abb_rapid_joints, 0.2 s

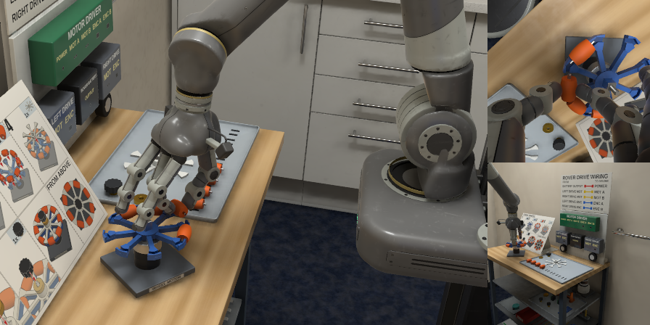R joints -5 8 6 128 -5 44 -53, 472 101 917, 9 10 -99, 66 74 14, 16, tips 0 -21 176, 30 98 176, 0 19 178, -30 94 176. Torso joints 681. Camera 221 1160 1640, 11 -85 -51, -99 -16 5
MoveAbsJ [-4.6,7.6,6.4,128.1,-5.4,44.3,-53.1], vmax, fine, tool0;
g_MoveTo 16.1;
Set_thumb [0.0,-20.7,175.8];
Set_index [30.3,97.7,175.5];
Set_middle [0.0,18.7,177.7];
Set_ring [-30.3,94.0,175.9];
Set_torso [680.7];

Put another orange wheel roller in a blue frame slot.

MoveAbsJ [-4.9,8.2,6.5,128.8,-5.1,42.3,-52.1], vmax, fine, tool0;
g_MoveTo 1.4;
Set_thumb [0.0,-10.1,171.3];
Set_index [30.3,97.4,175.7];
Set_middle [0.0,1.8,170.7];
